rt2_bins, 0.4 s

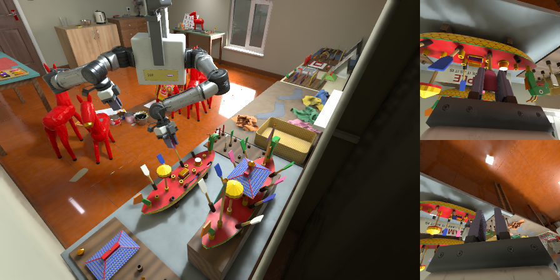R 473 -158 1080, -13 24 -96, -99 -14 10, 20. L 577 100 931, 30 36 -88, -77 64 0, 23. Base. Camera 1337 208 1552, -78 8 -62, 6 100 4

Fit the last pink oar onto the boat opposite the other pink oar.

0 128 128 128 128 128 128 200 131 130 122 128 128 128 254 128 128 128
